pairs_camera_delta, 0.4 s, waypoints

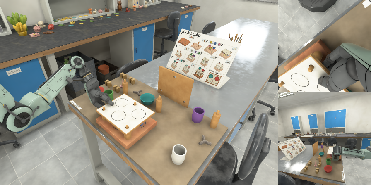R -138 61 836, 85 42 -31, -13 75 65, 5, tips 19 45 148, 31 68 150, 9 69 150, -13 52 67. Base. Camera 645, 0 -80 -60

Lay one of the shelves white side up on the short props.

position x=+0 y=+0 z=+0 rotation rx=-0.1 ry=+0.0 rz=+0.1 grip=+7 thumb thumb_x=+0 thumb_y=-5 thumb_z=+0 index index_x=+0 index_y=+6 index_z=-1 middle middle_x=+0 middle_y=+5 middle_z=-1 ring ring_x=+0 ring_y=+0 ring_z=+1 | base forward=+0 left=+0 turn_left=+0.0
